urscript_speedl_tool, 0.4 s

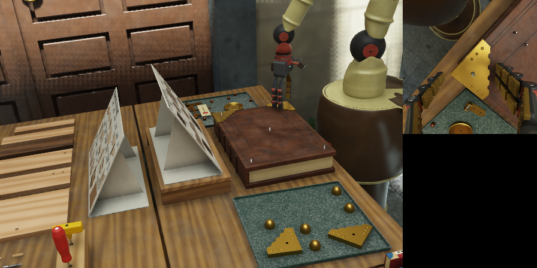R 282 754 1697, 0 100 0, -54 0 -84, 98. Base. Camera 1720, -3 46 89, 100 7 0

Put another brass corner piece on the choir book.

speedl(in_tool([0.076, 0.102, -0.113, 0.00, -0.01, -0.13]), a=5)
rq_move(66)
set_base([0.000, 0.000, 0.000])
